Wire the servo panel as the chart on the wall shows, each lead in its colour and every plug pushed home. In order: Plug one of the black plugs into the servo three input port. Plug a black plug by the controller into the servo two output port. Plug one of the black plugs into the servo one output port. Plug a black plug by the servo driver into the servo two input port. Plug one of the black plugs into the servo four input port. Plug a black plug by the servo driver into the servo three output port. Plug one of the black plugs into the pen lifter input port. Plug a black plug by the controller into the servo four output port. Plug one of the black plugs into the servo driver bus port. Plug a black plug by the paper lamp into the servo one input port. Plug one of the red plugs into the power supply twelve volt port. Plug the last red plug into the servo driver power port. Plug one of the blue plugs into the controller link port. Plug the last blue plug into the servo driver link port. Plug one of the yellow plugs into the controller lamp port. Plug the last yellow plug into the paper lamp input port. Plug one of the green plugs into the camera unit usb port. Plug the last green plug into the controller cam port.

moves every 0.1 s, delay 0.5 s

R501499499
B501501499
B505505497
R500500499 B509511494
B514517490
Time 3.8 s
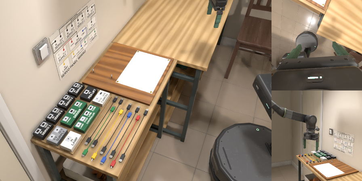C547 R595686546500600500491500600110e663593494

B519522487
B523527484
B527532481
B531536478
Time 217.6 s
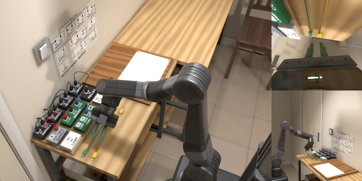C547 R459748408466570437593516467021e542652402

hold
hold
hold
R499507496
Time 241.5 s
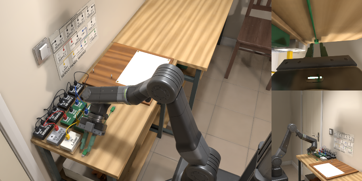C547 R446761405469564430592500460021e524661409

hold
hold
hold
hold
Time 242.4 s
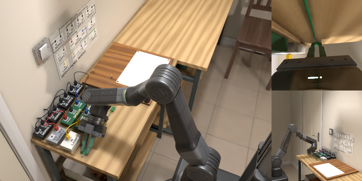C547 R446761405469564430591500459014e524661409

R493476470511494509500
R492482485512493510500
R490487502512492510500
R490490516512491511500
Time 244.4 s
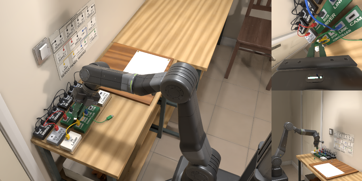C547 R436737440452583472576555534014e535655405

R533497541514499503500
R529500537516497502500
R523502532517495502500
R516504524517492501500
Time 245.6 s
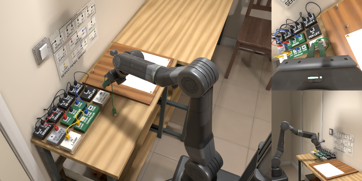C547 R464738483442580515558528576014e550652407

R491514503506496499500
R495509502503498500500
hold
hold
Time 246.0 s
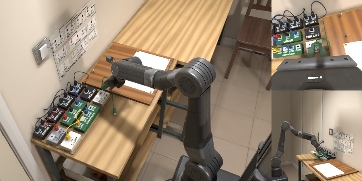C547 R460744485441578523543506590014e546653408

hold
hold
hold
hold
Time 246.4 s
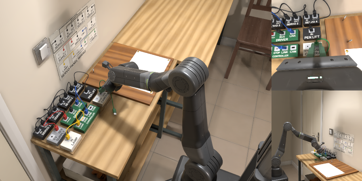C547 R458749486441576525540501592014e543654410

hold
R500501500
R500502500
R500503500
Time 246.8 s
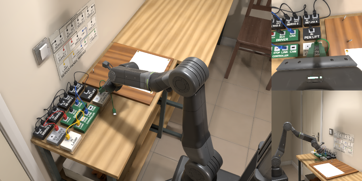C547 R458749486441576525540501592014e543654410

R501504499
R501505499500500499500
R501505499
R500507499
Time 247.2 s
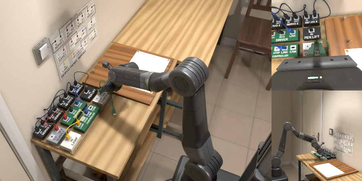C547 R458749486441576525540501592014e543654411

R501508500
R501509500
R500510500
R500512500
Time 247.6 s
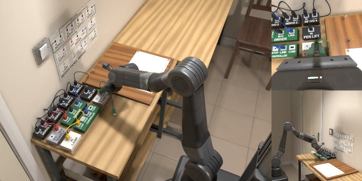C547 R458751486441577525540500592014e542654411

R500512500
R500500500500500499500
hold
hold
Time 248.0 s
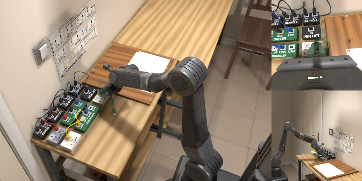C547 R458752486440576526540500592014e542654411

hold
hold
hold
R501500500499500500510
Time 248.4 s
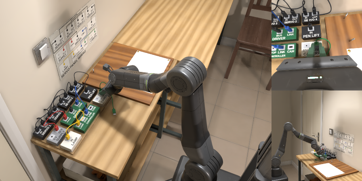C547 R458753486441576526540500592014e542654412

hold
hold
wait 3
R503496498499501500500
R508489495496502499500
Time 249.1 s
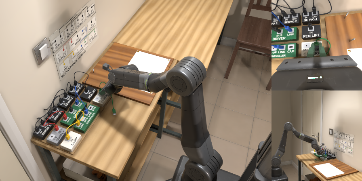C547 R458753486441577525539501592014e541655412

R515481493493503498500
R519477491488504497500
R520476490485506496500
R517480490484507495500
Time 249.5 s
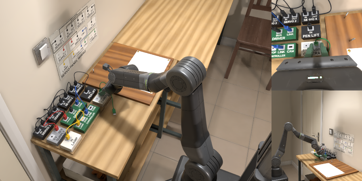C547 R458753486441577525540501592024e541655412

R514485490483507495500
R511491491483507495500
R508495493484507494500
R505498494484507493500
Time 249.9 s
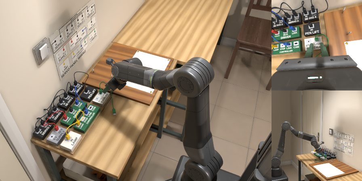C547 R465744482445582515546514588024e548652408

R503501494484507493505
R503502494484507493500
R503503494485507493500
R502502494485508492500
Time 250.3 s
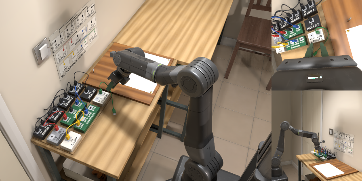C547 R470739479452588502555529578024e549652408

R502502494485508491500
R502502494485507491500
R503503494486507491500
R503503494486507491500
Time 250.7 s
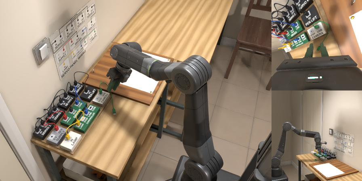C547 R471740477460591485567539563024e546654413

R503502494486508490500
R502502494486508489500
R502502494487507489500
R503503494487506489500
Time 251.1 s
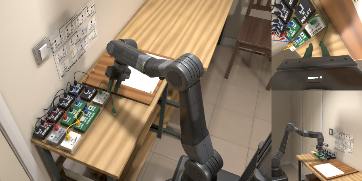C547 R472741474470590469578542546029e541657419

R503504493487507489500
R502505493487507488500
R502507493488506488500
R502510493488506488500
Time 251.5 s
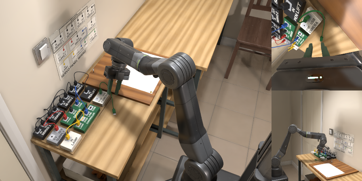C547 R473742472479586454589537528029e536661425

R502512493488506487500
R502515492489505487500
R501516492490504489500
R501514493492504491500
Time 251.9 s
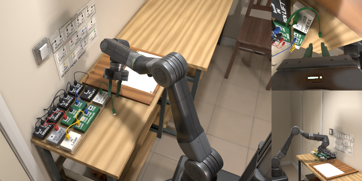C547 R474745469489578438597522511029e529667433

R501511495495503494500
hold
hold
hold
